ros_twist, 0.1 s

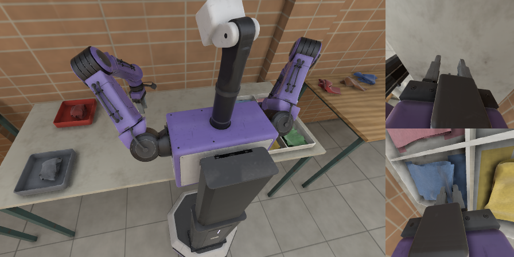R 408 -426 841, 49 -2 -87, -87 3 -49, 17. L 473 270 965, -17 -5 -98, 94 -29 -15, 44. Base. Camera -306 190 1667, 63 -17 -76, -23 -97 3

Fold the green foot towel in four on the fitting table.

right_twist: {linear: {x: -0.039, y: -0.001, z: 0.082}, angular: {x: 0.00, y: 0.00, z: 0.00}}
right_gripper: {position: 0.017}
left_twist: {linear: {x: 0.000, y: 0.000, z: 0.000}, angular: {x: 0.00, y: 0.00, z: 0.00}}
left_gripper: {position: 0.044}
cmd_vel: {linear: {x: 0.000, y: 0.000}, angular: {z: 0.00}}
